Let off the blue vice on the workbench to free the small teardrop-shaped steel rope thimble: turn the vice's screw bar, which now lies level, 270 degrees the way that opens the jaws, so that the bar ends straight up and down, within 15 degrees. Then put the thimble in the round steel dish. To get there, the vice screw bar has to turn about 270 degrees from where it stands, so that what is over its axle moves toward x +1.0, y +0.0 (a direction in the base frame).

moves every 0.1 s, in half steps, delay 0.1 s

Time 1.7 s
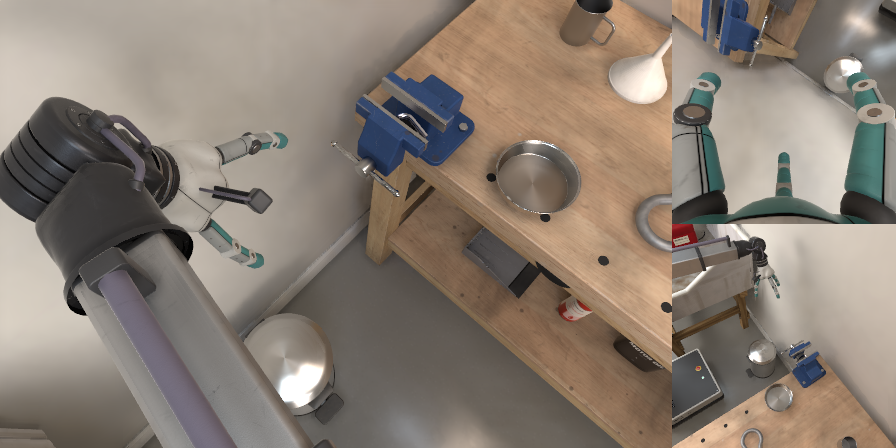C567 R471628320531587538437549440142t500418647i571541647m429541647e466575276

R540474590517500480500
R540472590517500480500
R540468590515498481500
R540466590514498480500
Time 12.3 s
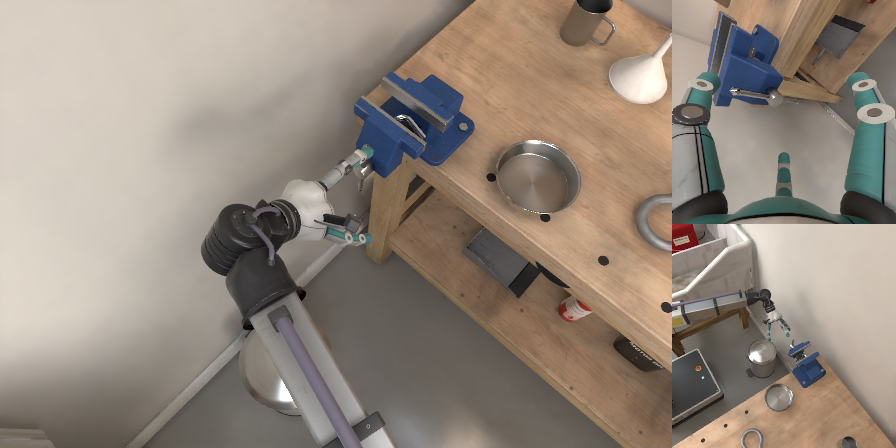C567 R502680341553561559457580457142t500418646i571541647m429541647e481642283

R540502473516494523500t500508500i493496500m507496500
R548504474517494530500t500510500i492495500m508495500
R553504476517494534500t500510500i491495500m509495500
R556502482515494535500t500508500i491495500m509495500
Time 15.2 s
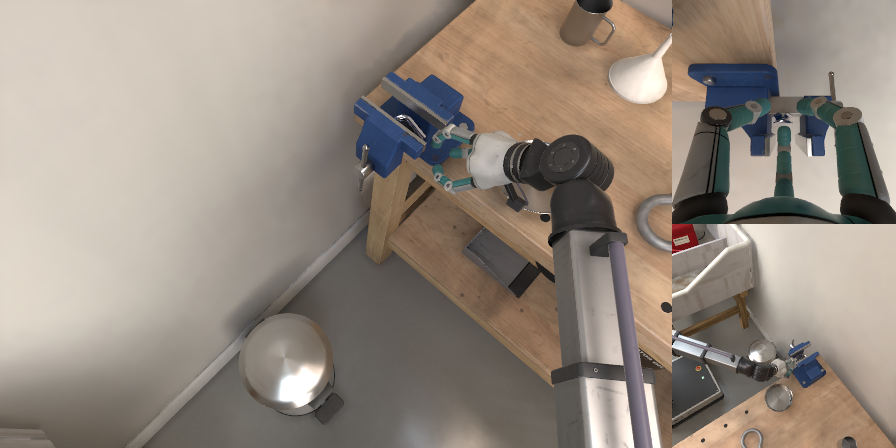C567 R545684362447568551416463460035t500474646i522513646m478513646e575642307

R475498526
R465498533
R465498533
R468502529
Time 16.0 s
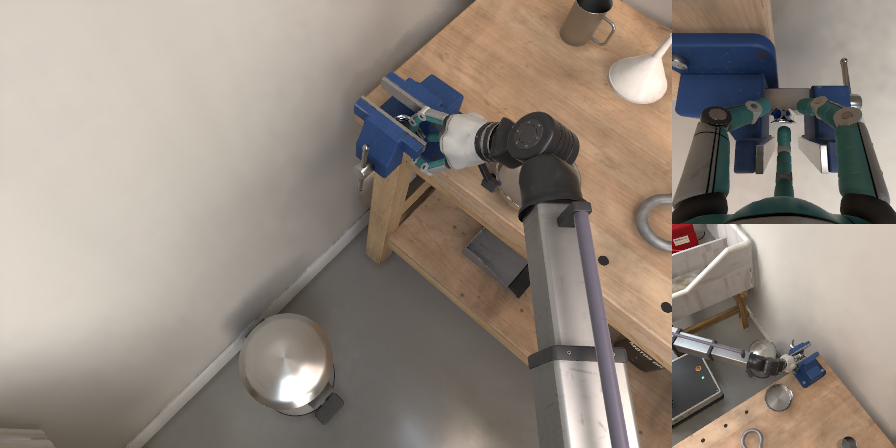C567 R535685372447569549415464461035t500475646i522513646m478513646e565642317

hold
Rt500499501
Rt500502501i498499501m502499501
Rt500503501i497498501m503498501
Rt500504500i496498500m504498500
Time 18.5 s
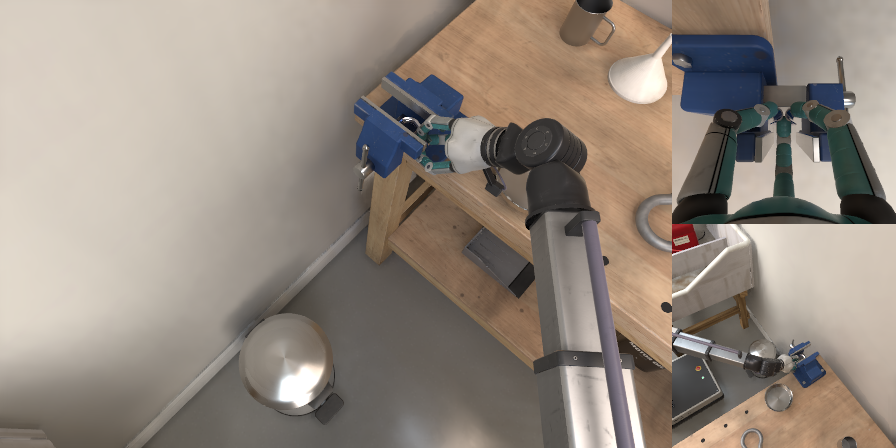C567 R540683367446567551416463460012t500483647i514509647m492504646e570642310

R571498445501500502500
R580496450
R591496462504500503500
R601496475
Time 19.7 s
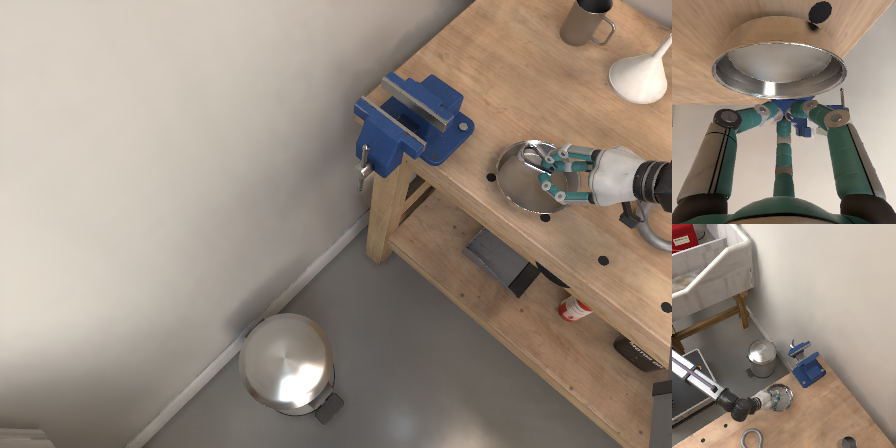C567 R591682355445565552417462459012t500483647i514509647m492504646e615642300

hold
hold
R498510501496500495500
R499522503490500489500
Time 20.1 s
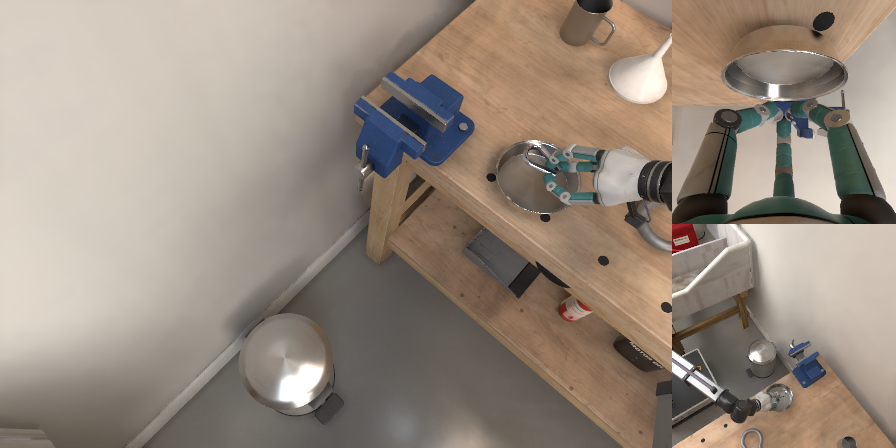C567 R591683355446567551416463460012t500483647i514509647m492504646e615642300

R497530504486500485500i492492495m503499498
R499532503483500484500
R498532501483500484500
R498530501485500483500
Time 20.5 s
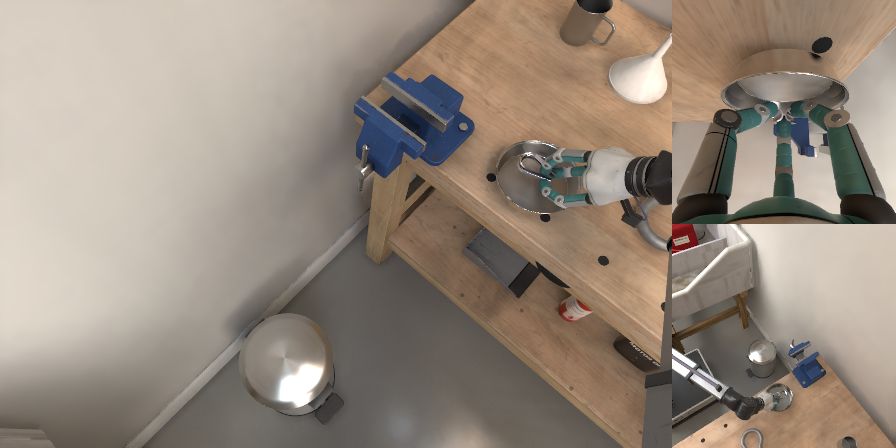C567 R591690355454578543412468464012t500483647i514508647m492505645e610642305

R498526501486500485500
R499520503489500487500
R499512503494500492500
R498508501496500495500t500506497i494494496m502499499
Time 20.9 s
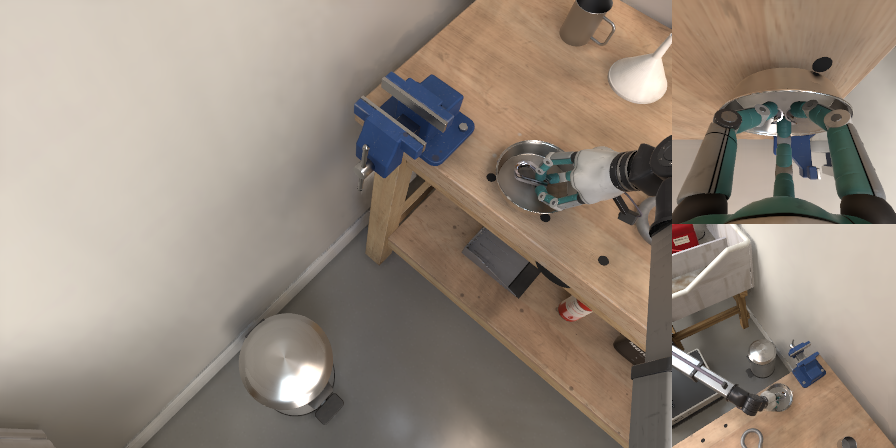C567 R591694355461585537410473466012t500483647i514508647m492504645e606642309

R499504498496500497500t500502499i498498499m501500500
Rt500499500i501500500m499500500
Rm499501500
Rt500499500i501500500m498501500
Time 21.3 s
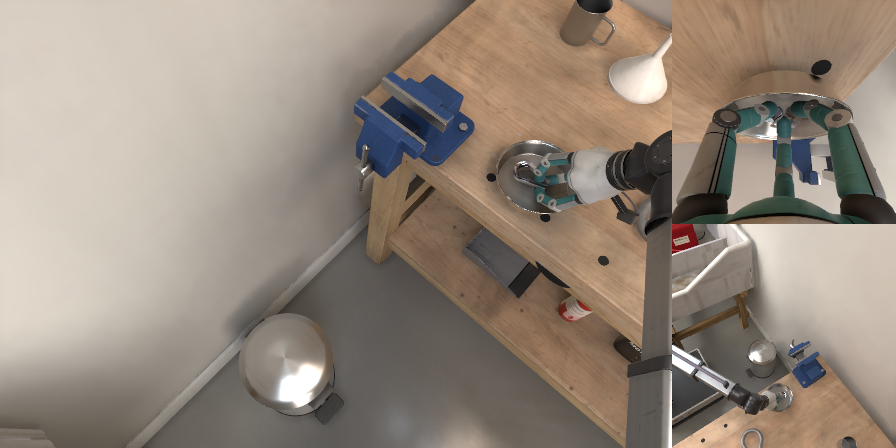C567 R591695355462585535410474466015t500482647i516509647m492505645e606642310

Rt500499500i501500500
R500500500t500497500i502502500m497502501
Rt500494500i505503500m492505501
Rt500494500i505503500m489506501
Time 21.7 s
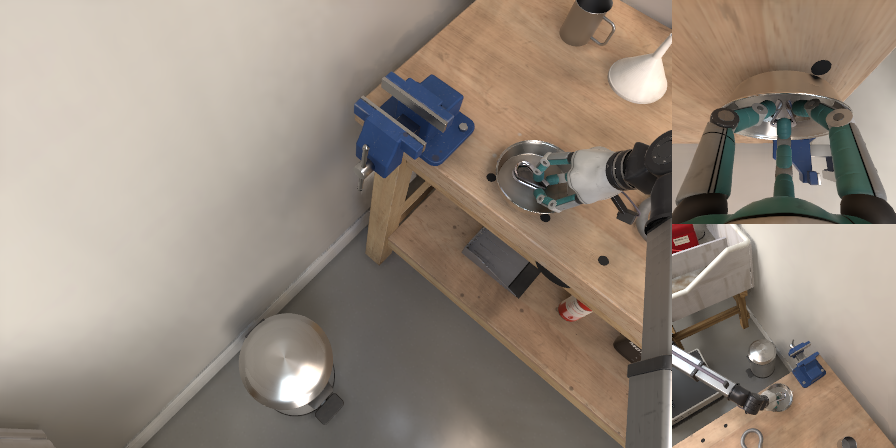C567 R591695355462586535410474466021t500478647i518511647m488507646e606642310

Rm490505501
Rt500498500
Rm497502500
Rt500498500m499501500
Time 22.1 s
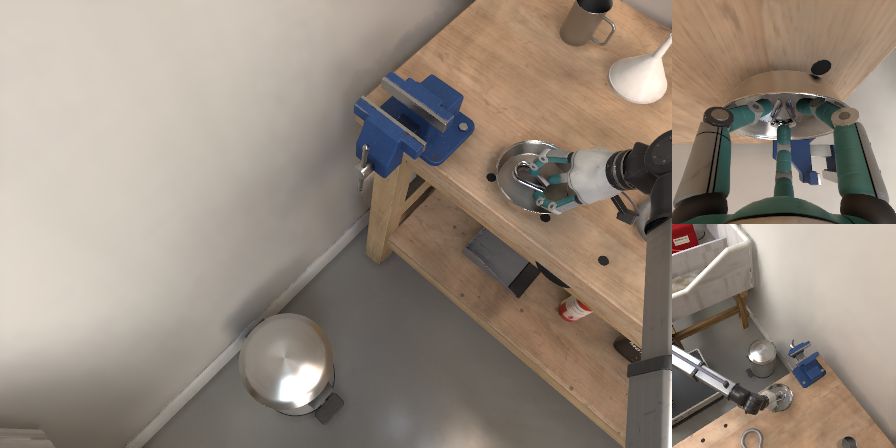C567 R591695355462586535410474466033t500475646i521512647m479512646e606642310

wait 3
R500496500
R500486500e500486500
R500468500e500470500
R500452500t500501500e502458499
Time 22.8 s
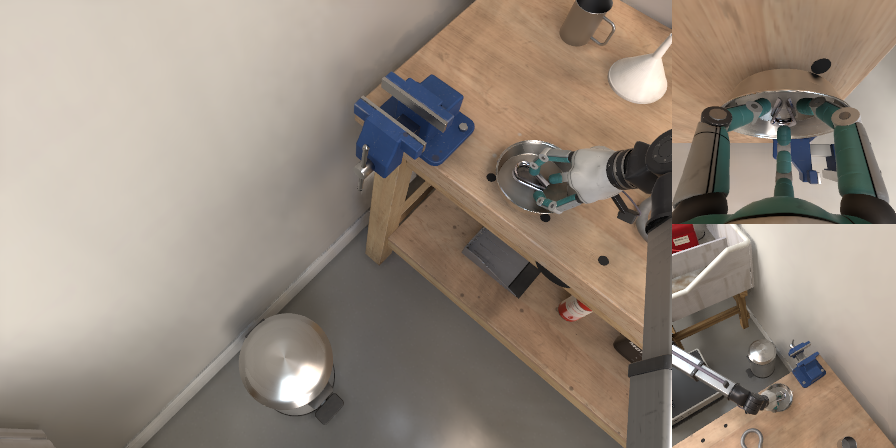C567 R591693355462586535410474466034t500474646i522513647m479512646e606639310

R500440500e505452496
R500440500e505454496
R500442500e503454496
R498444501e502454499
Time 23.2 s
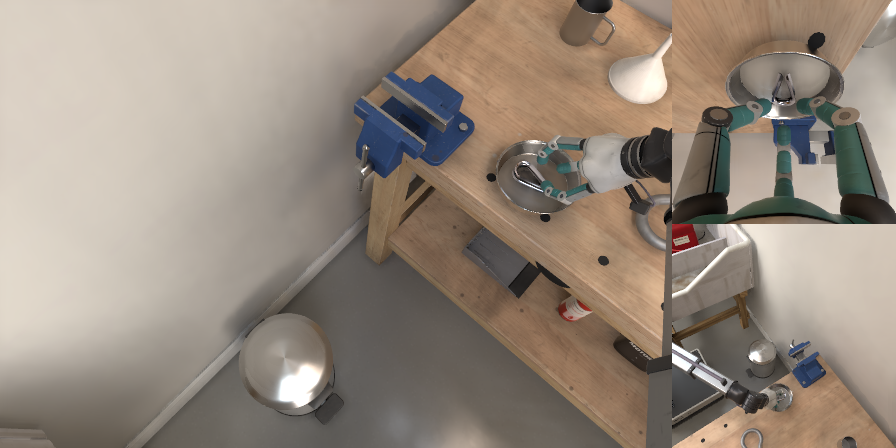C567 R591682355461585536410473466033t500475646i522513647m479512646e607629309

R500446500e500454500
R500450500e498454501
R500462500e495458504
R498478501e495476504
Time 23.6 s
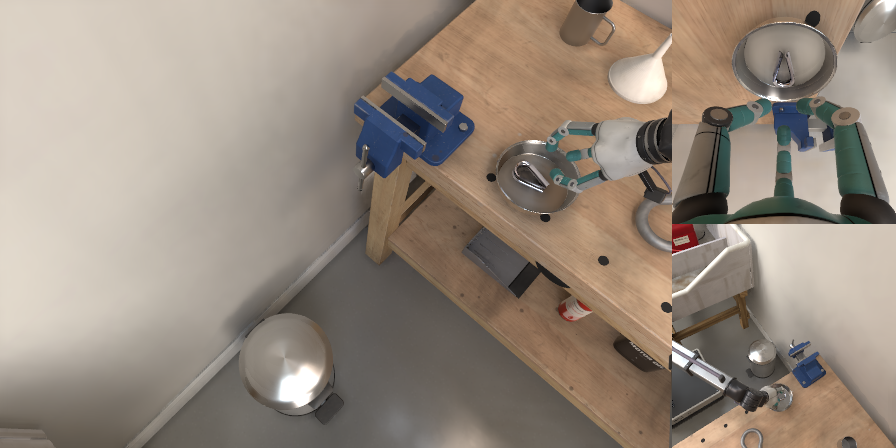C567 R591672355462585536410474466033t500475646i522513647m479512646e606619310

hold
R500502500
hold
hold
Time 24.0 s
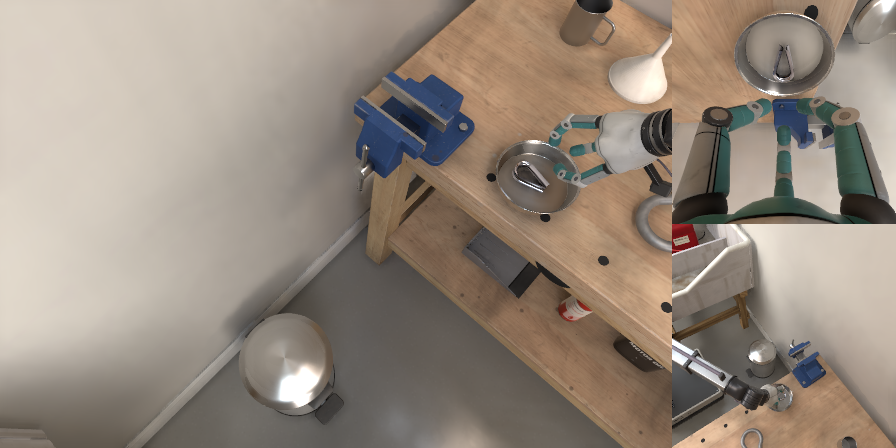C567 R591671355462586535410474466033t500475646i522513647m479512646e606618310

hold
hold
hold
hold
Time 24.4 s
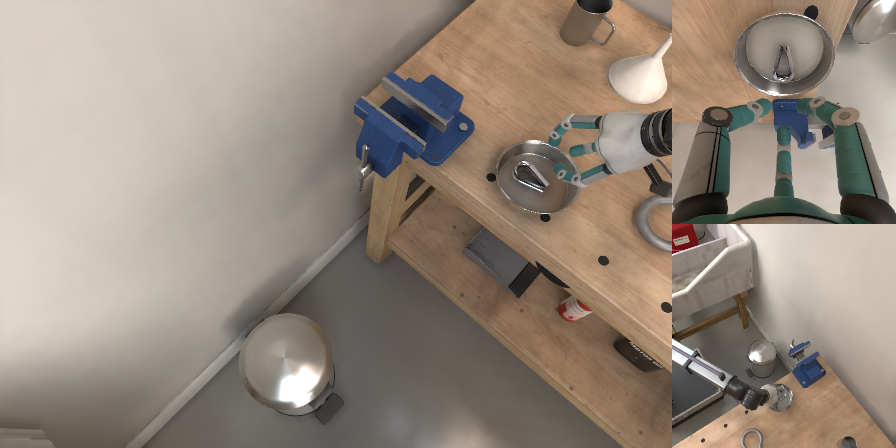C567 R591671355462586535410474466033t500475646i522513647m479512646e606618310

hold
hold
hold
hold
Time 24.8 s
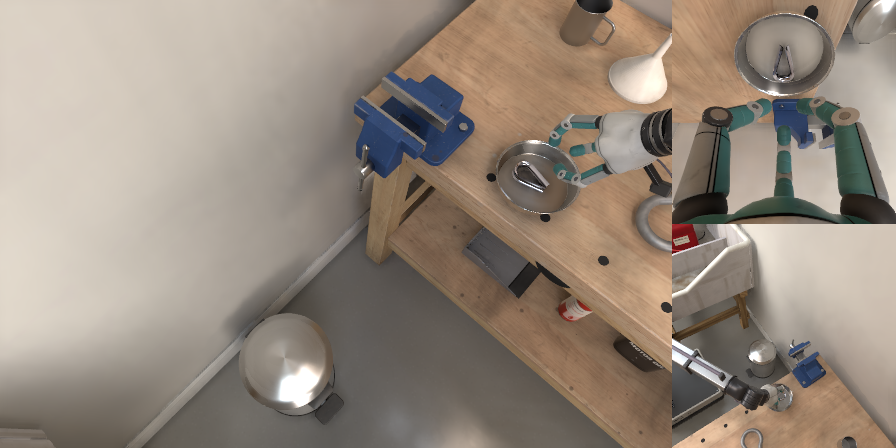C567 R591671355462586535410474466033t500475646i522513647m479512646e606618310

done
